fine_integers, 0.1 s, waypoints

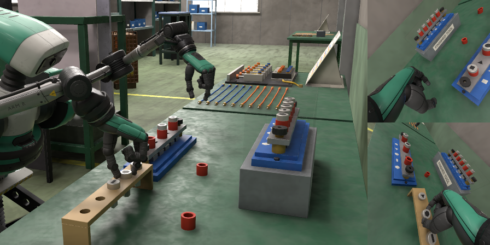R 562 -220 75, -1 0 -100, 66 75 -1, 12, tips 15 27 124, 15 65 125, 6 43 74, -10 40 66, -21 39 59. L 589 292 136, 0 -1 -100, -93 38 0, 22, tips 15 -21 124, 15 -73 125, 7 -43 74, -10 -40 66, -21 -39 60. Base. Camera 913 -1015 410, -26 93 -26, 96 28 0
56158,-21991,7498,-11097,-29298,61,1155,1521,2742,12405,1548,6453,12530,633,4340,7389,-976,4029,6567,-2130,3945,5915,58864,29178,13583,17480,-26061,79,2209,1473,-2081,12411,1508,-7268,12525,662,-4311,7400,-988,-4013,6610,-2117,-3871,5989,0,0,0

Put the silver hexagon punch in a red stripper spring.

56118,-21966,11339,-11234,-29210,191,0,1608,4388,11929,1735,4822,11962,639,4352,6875,-973,4026,6140,-2051,3951,5507,58904,29213,13593,17559,-25903,-5,2276,1491,-2034,12416,1506,-7257,12522,658,-4308,7359,-994,-4031,6606,-2176,-3959,5904,41,7,-2
